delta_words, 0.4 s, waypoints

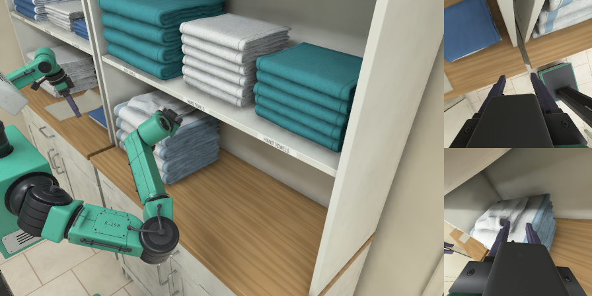R -158 545 1020, 10 33 94, 81 52 -27, 34. L -573 626 1222, 23 97 12, 48 -1 -88, 55. Camera 810, 0 55 84, 100 0 0

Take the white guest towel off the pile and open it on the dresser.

R left 29 up 1 away 24 tipnear 1 ccw 5 tipleft 36 L right 0
